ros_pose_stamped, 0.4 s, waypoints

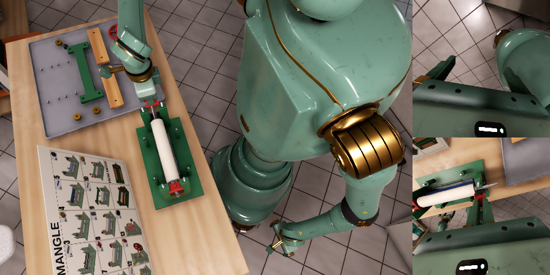R 396 -142 1066, -2 0 -100, -5 -100 0, 9. L 75 344 521, 1 0 -100, 0 -100 0, 110. Base. Camera 402 331 1765, -15 -39 -91, -94 35 1
right_pose: {position: {x: 0.3961, y: -0.1420, z: 1.0664}, orientation: {x: 1.000, y: -0.027, z: -0.010, w: 0.001}}
right_gripper: {position: 0.0087}
left_pose: {position: {x: 0.0749, y: 0.3435, z: 0.5208}, orientation: {x: -1.000, y: 0.000, z: -0.004, w: 0.001}}
left_gripper: {position: 0.1100}
base: {forward: 0.0000, left: 0.0000, turn_left: 0.000}

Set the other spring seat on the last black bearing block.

right_pose: {position: {x: 0.3993, y: -0.1421, z: 1.0461}, orientation: {x: 1.000, y: -0.021, z: -0.009, w: 0.001}}
right_gripper: {position: 0.0060}
base: {forward: 0.0001, left: 0.0002, turn_left: -0.001}
